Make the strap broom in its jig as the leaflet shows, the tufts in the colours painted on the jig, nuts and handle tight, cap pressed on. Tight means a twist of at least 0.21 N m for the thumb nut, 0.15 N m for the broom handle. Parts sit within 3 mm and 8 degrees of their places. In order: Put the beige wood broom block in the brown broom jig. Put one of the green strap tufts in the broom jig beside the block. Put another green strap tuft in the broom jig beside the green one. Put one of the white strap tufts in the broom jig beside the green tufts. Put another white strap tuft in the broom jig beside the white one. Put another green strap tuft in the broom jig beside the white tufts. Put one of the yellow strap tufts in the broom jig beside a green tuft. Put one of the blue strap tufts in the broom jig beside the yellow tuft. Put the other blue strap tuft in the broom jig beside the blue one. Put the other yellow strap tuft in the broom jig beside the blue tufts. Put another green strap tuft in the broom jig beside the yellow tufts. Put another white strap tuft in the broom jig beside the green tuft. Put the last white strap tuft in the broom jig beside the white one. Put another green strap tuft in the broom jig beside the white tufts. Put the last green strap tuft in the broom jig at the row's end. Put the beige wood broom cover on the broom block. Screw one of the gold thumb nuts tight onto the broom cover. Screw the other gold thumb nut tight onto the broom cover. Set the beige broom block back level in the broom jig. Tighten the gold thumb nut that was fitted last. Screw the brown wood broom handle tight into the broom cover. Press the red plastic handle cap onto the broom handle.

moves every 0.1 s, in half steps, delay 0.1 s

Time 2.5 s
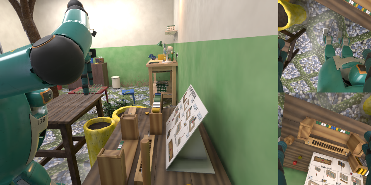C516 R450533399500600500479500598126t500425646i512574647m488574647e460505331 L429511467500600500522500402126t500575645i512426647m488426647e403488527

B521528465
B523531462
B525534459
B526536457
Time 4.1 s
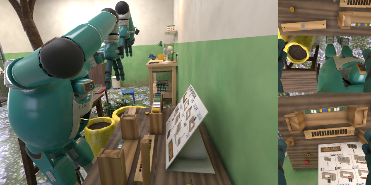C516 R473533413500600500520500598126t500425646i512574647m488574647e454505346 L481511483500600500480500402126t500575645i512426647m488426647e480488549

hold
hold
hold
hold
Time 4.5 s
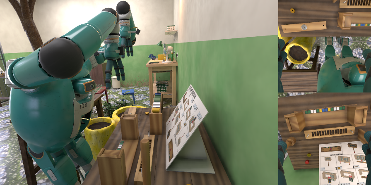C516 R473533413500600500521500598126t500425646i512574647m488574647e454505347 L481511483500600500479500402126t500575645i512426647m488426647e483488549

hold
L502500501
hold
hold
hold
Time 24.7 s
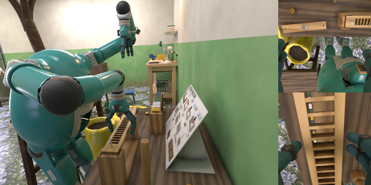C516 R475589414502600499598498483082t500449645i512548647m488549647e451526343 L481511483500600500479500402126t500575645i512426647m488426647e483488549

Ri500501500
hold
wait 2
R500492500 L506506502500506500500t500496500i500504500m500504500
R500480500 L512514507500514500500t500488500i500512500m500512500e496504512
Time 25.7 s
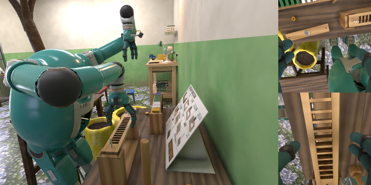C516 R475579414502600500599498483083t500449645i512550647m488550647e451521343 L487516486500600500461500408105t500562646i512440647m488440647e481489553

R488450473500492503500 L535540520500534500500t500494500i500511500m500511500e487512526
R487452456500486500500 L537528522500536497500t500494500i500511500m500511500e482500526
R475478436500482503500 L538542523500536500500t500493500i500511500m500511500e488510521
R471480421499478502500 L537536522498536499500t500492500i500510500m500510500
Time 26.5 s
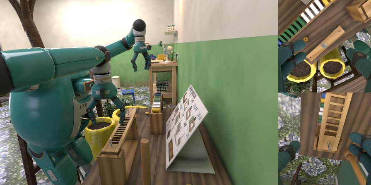C516 R465565387500600500600500509083t500449645i512550647m488550647e427509326 L502533495500600499420500440068t500545646i512460647m488460647e477495562

R469480408499476502500 L535538520501534498500t500499500i500501500m500501500
R469480408499476502500 L535538520501536498500t500493499i500505499m500505499
R469480408500474500500 L536536519500536500500t500499499i500497500m500497500
R466480406500474500500 L536538519500536500500e499514507
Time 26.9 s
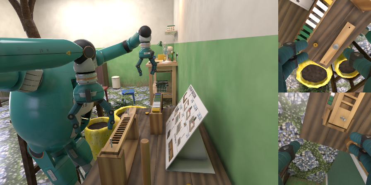C516 R457560365500600501596500529083t500449645i512550647m488550647e397500320 L511542499500600500406500466057t500538645i512464646m488464646e478502564

R466480406499474502500 L535540518501536498500t500502500
R466482406499474502500 L535540518501534498500
R469480408498474499500 L533534516498534499500
R469484411500476500500 L529536515500536500500
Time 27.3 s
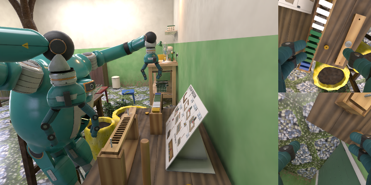C516 R449556345500600500589500546083t500449645i512550647m488550647e377492324 L518551503500600500400500491062t500540645i512461646m488461646e478505565

R472486423500480500500e455486515 L523532513500536500500
R478488438499484502500 L520530511500532500500
R487490456497488500500 L520538511500522500500
R493498474499492502500 L520554511500512500500
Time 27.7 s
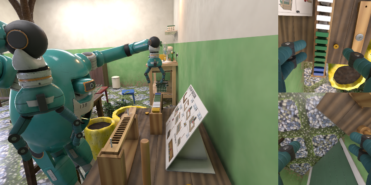C516 R444553332500600501583500556083t500449645i512550647m488550647e370489327 L522557505500600500401500513062t500540645i512461646m488461646e478507565

R497498488 L515564507
L509570502
L503568500
L502562501
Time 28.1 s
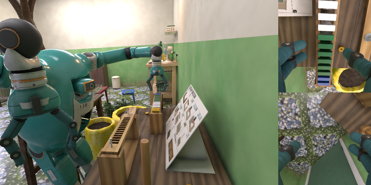C516 R444553330500600500581500558083t500449645i512550647m488550647e369489327 L525572506500600500401500516062t500540645i512461646m488461646e479514565

L500546503
L499528502
L500512500
L500504500
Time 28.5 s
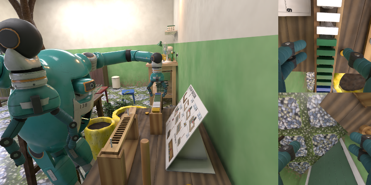C516 R444553330500600500581500558083t500449645i512550647m488550647e369489327 L525579507500600500401500516062t500540645i512461646m488461646e479517566

hold
hold
L499506502
L497516500
L496524499
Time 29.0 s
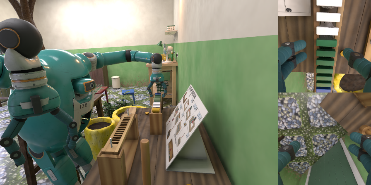C516 R444553330500600500581500558083t500449645i512550647m488550647e369489327 L525580507500600500401500516062t500540645i512461646m488461646e479517566

L496530499
L496530499
L497526500
L500520500
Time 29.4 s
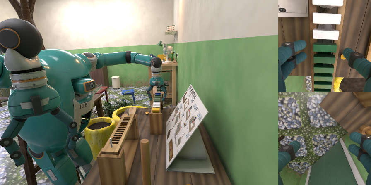C516 R444553330500600500581500558083t500449645i512550647m488550647e370489327 L524587507500600500401500516062t500540645i512461646m488461646e479520566

L500518500
hold
hold
L502500501
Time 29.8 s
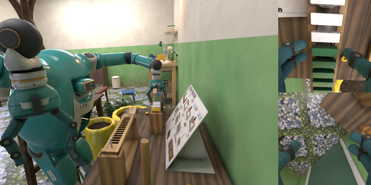C516 R444553330500600500581500558083t500449645i512550647m488550647e369489327 L524589507500600500401500516062t500540645i512461646m488461646e479521566

hold
L500500500t500496500i500504500m500504500
Lt500495500i500505500m500505500
Lt500495500
Lt500495500i500505500m500505500
Lt500495500i500505500m500505500
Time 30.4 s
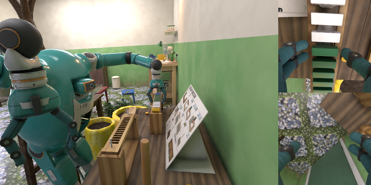C516 R444553330500600500581500558083t500449645i512550647m488550647e369489327 L524589507500600500401500516053t500536645i512465646m488465646e479521566

Lt500495500i500505500m500505500
Lt500495500i500505500m500505500
Lt500495500i500505500m500505500
Lt500495500i500505500m500505500
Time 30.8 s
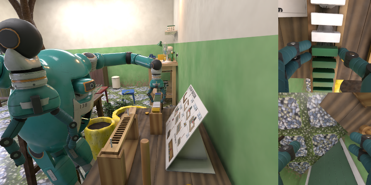C516 R444553330500600500581500558083t500449645i512550647m488550647e369489327 L524589507500600500401500516042t500530645i512471647m488471647e479521566

Lt500499500i500501500m500501500
Lt500496499i500504499m500503499
Lt500491497i500507498m500507498
Lt500488497i500509498m500509498
Lt500489497
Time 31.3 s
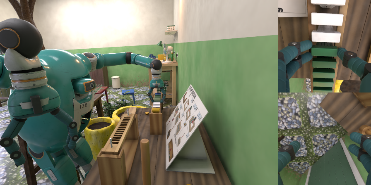C516 R444553330500600500581500558083t500449645i512550647m488550647e369489327 L524589507500600500401500516040t500528645i512471647m488471647e479521566

Li500510498m500510498
hold
hold
L500492500
L500482500
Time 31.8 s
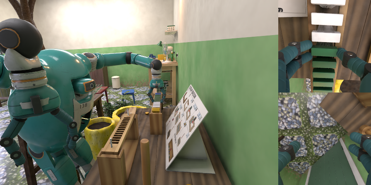C516 R444553330500600500581500558083t500449645i512550647m488550647e370489327 L524589507500600500401500516039t500527645i512471647m488471647e479521566

L502470501
L502464501
L500452500
L501440498
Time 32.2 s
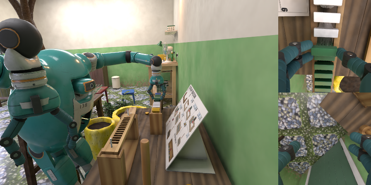C516 R444553330500600500581500558083t500449645i512550647m488550647e369489327 L524581507500600499401500516038t500527645i512472647m488473647e479518566

L501426498
L500418497
L497414497
L496414499
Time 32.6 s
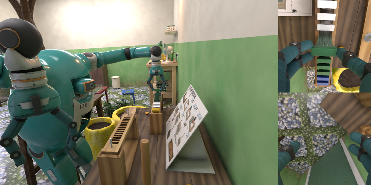C516 R444553330500600500581500558083t500449645i512550647m488550647e369489327 L524564506500600499401500516038t500527645i512472647m488473647e479512566

L497414497
L495416493
L481424472
L465438451
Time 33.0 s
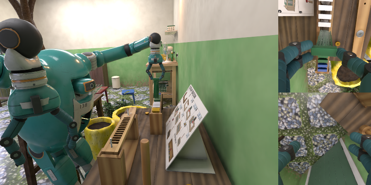C516 R444553330500600500581500558083t500449645i512550647m488550647e370489327 L522546504500600499401500516038t500527645i512472647m488473647e480506563

L451464430
L444484416
L442494410e530490453
L441496411
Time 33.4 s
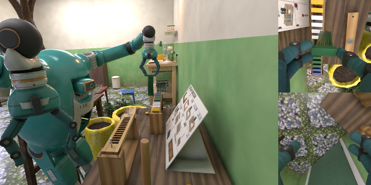C516 R444553330499600500581500558083t500449645i512550647m488550647e370489327 L512541490500600500401500516038t500527645i512472647m488473647e483504557

L441496414
L440494416e521470442
L440496416
L438498414e521474429
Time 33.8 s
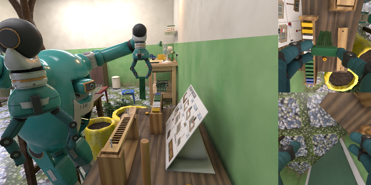C516 R444553330500600500581500558083t500449645i512550647m488550647e369489327 L497540469500600500401500516038t500527645i512472647m488473647e490498542

L438502411
L439498410
L439496413
L441502420
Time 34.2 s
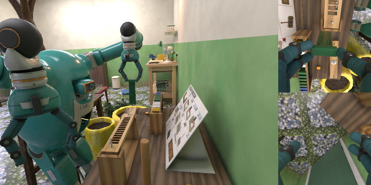C516 R444553330500600500581500558083t500449645i512550647m488550647e369489327 L486540452500600500401500516038t500527645i512472647m488473647e493496528

L456520439
L478536464
L493538487
L500528497
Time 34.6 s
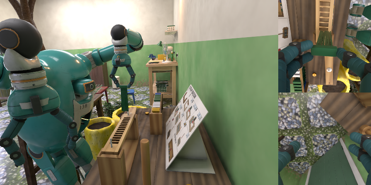C516 R444553330500600500581500558083t500449645i512550647m488550647e369489327 L478545441500600500401500516038t500527645i512472647m488473647e495496514

L500514500
hold
hold
hold
L502506501501500498500
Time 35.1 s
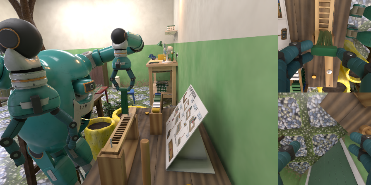C516 R444553330500600500581500558083t500449645i512550647m488550647e369489327 L477548441500600500401500516038t500527645i512472647m488473647e495498514

L504512501500500497500
L504516501500498497500
L504516501500498497500e499498502
L503514500
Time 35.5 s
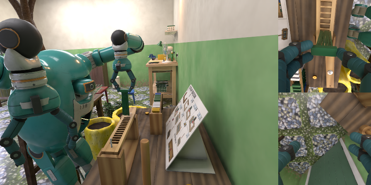C516 R444553330500600500581500558083t500449645i512550647m488550647e369489327 L478550441502600500401502515038t500527645i512472647m488473647e496499514

L503512500500500497500
L502514501
L502512501
L502510501
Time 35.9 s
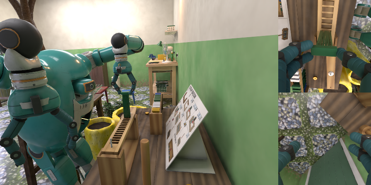C516 R444553330500600500581500558083t500449645i512550647m488550647e369489327 L479553442503600500401503515038t500527645i512472647m488473647e496500514

L500508500
hold
L500502500
hold
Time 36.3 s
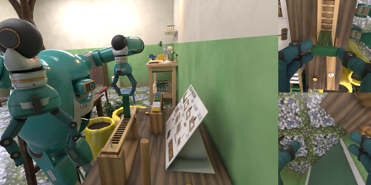C516 R444553330500600500581500558083t500449645i512550647m488550647e369489327 L479555442503600500401503515038t500527645i512472647m488473647e496500514

hold
L498502499
L497504497
L496510499
L497512500
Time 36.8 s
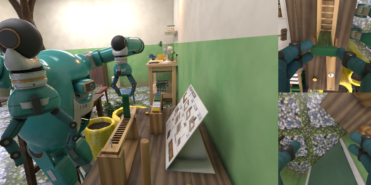C516 R444553330500600500581500558083t500449645i512550647m488550647e369489327 L478556441503600500401503515038t500527645i512472647m488473647e496501514

L500514500
L501514498
L502514501
L502512501
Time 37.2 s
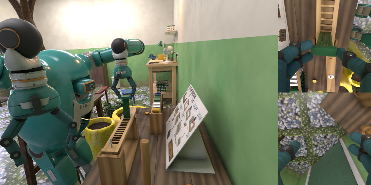C516 R444553330500600500581500558083t500449645i512550647m488550647e369489327 L479559441503600500401503515038t500527645i512472647m488473647e496503514

hold
hold
hold
L498508499
L498518499
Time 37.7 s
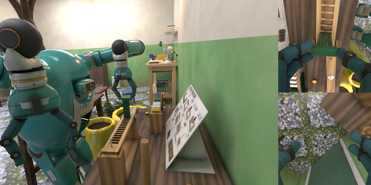C516 R444553330500600500581500558083t500449645i512550647m488550647e369489327 L479559441503600500401503515038t500527645i512472647m488473647e497503514

L500532500
L500540500
L500544500
L498546499
